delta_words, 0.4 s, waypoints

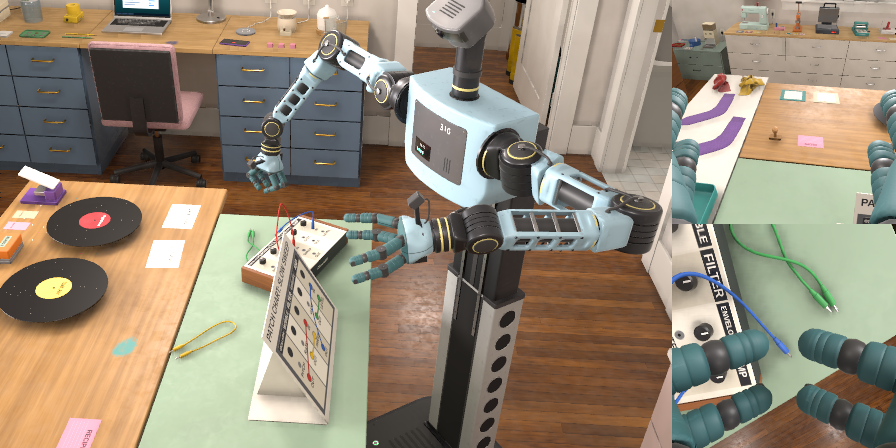R -188 1193 2017, -11 99 -11, -79 -2 62, 14, tips 19 -15 109, 19 15 109, -19 15 109, -19 -15 109. L 52 744 1078, -99 15 -5, -6 0 100, 112, tips 19 66 131, 19 -66 131, -19 -66 131, -19 66 131. Base. Camera 1374, 1 54 84, 100 -2 0

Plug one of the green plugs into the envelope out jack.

R left 39 down 31 away 21 tipaway 13 ccw 28 tipright 5 close 1t500500500i500500500m500500501r500500500 L right 1 away 1 tipaway 0 B500500500
